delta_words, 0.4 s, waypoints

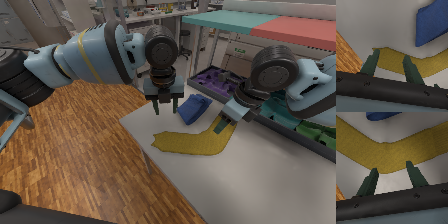R 187 318 249, -10 99 10, 75 1 66, 60. L -7 299 299, 5 100 6, 100 -5 6, 50. Base. Head 9 46. Camera 1210, 0 72 70, 100 0 0

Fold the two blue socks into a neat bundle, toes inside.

R up 1 tipaway 0 L left 29 down 7 near 46 tipnear 3 cw 11 tipleft 3 B500500500 E500500
